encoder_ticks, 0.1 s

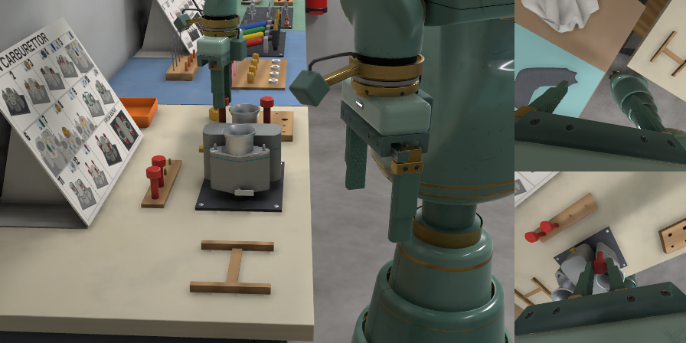R joints 108 42 -115 121 -114 84 -96, 390 -174 151, 0 0 -100, -53 -85 0, 23. L joints 12 102 -10 122 128 -97 60, 335 430 222, 0 0 -100, 0 -100 0, 110. Torso joints 380. Base. Camera 589 1008 529, -20 -89 -40, -98 22 -1
3274,2529,738,3420,747,3006,951,23,2183,3204,1932,3441,3501,940,2728,110,380,0,0,2048

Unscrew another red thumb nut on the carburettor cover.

3300,2520,707,3417,771,2979,655,17,2181,3203,1935,3441,3502,938,2729,110,380,0,0,2048
